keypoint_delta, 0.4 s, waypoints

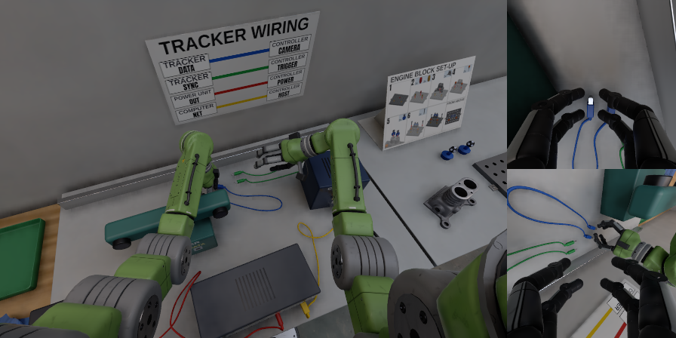R 37 629 467, -73 66 17, -68 -66 -32, 59, tips 18 -38 147, 18 38 147, -18 21 147, -18 -21 147. L -160 780 449, 0 100 0, 11 0 99, 20, tips 18 18 146, 18 -18 147, -18 -18 146, -18 18 147. Base. Head -6 55. Camera 1670, 0 82 57, 100 0 0

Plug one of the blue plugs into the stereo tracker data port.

R500500500503503501497497498t500500500i500500500r500500500 L501527500500500494500499503t500500500i500501500m500500500r500500500 B500500500 E500500
